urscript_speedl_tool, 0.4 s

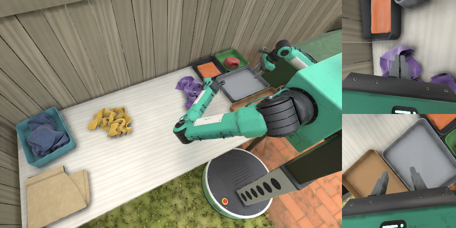R 553 835 836, -35 94 2, 7 0 100, 50. L 259 990 869, -2 69 73, 16 72 -68, 2. Base. Camera 1067, 2 85 53, 100 -2 0

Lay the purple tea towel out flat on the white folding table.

speedl(in_tool([0.000, 0.000, 0.000, 0.00, 0.00, 0.00]), a=5) # right
rq_move(139) # right
speedl(in_tool([0.004, -0.043, -0.062, -0.24, 0.09, -0.15]), a=5) # left
rq_move(255) # left
set_base([0.000, 0.000, 0.000])
